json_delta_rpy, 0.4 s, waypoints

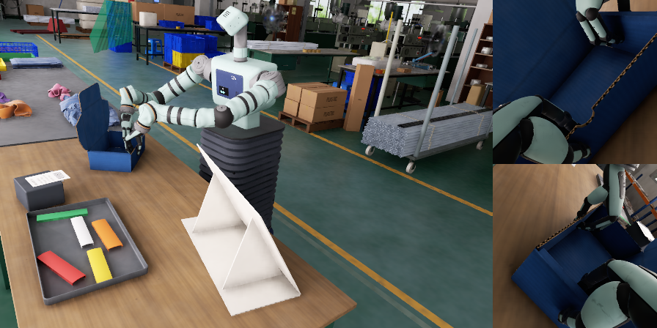R 528 -200 847, -8 -8 -99, 68 72 -11, 5, tips 13 31 103, 17 48 104, 3 49 103. L 583 -40 847, -12 12 -99, -68 71 17, 0, tips 13 -33 104, 19 -44 105, 4 -43 105. Base. Camera 1300 1231 1462, -68 -61 -40, -70 71 10

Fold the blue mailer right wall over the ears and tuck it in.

{"right": {"position": {"x": -0.1, "y": -0.5, "z": -0.7}, "rotation": {"roll": -0.4, "pitch": 0.0, "yaw": 0.9}, "grip": 0.15, "thumb": {"thumb_x": 0.2, "thumb_y": -5.5, "thumb_z": 0.1}, "index": {"index_x": 1.8, "index_y": 5.3, "index_z": 0.8}, "middle": {"middle_x": 0.1, "middle_y": 5.1, "middle_z": 0.6}}, "left": {"position": {"x": -0.3, "y": 0.1, "z": 0.1}, "rotation": {"roll": 0.1, "pitch": 0.1, "yaw": 0.0}, "grip": 0.07, "thumb": {"thumb_x": -0.3, "thumb_y": 5.2, "thumb_z": 0.2}, "index": {"index_x": -0.7, "index_y": -5.2, "index_z": -0.1}, "middle": {"middle_x": -1.7, "middle_y": -5.7, "middle_z": 0.1}}, "base": {"forward": -0.1, "left": 0.0, "turn_left": 0.0}}
